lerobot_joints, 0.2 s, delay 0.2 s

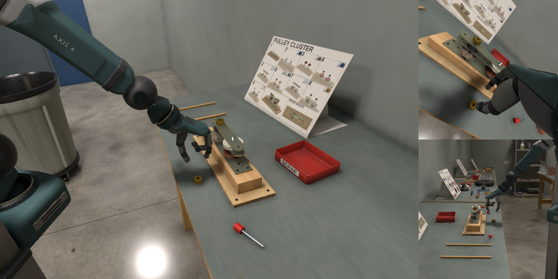R joints 65 8 130 5 1, 271 -414 87, 1 0 -100, 41 -91 0, 23, tips 15 20 124, 16 73 126, 7 43 74. Torso joints 580. Base. Camera -323 -593 505, 84 20 -51, 19 -98 -7
{"j1.pos": 64.9, "j2.pos": 8.4, "j3.pos": 129.8, "j4.pos": 4.7, "j5.pos": 1.2, "grip.pos": 24, "thumb_x.pos": 15.3, "thumb_y.pos": 20.1, "thumb_z.pos": 124.5, "index_x.pos": 15.5, "index_y.pos": 73.5, "index_z.pos": 125.8, "middle_x.pos": 6.6, "middle_y.pos": 43.5, "middle_z.pos": 73.9, "t1.pos": 579.9, "forward.pos": 0.0, "left.pos": 0.0, "turn_left.pos": 0.0}

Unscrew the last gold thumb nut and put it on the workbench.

{"j1.pos": 61.4, "j2.pos": 6.1, "j3.pos": 123.4, "j4.pos": 13.2, "j5.pos": 7.3, "grip.pos": 24, "thumb_x.pos": 15.1, "thumb_y.pos": 20.2, "thumb_z.pos": 124.5, "index_x.pos": 15.5, "index_y.pos": 74.2, "index_z.pos": 125.8, "middle_x.pos": 6.6, "middle_y.pos": 43.9, "middle_z.pos": 73.6, "t1.pos": 579.9, "forward.pos": 0.0, "left.pos": 0.0, "turn_left.pos": 0.0}
